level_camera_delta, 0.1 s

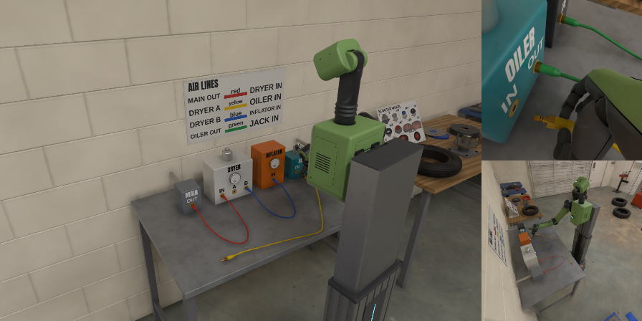R 342 952 1666, -36 92 15, 85 26 45, 2, tips 14 34 106, 20 58 107, 7 46 62, -10 44 55. Base. Camera 986, 0 45 89, 100 0 0

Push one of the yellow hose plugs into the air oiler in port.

R500500500500500500498t501505496i501491495m500500500r500500500 B500500500
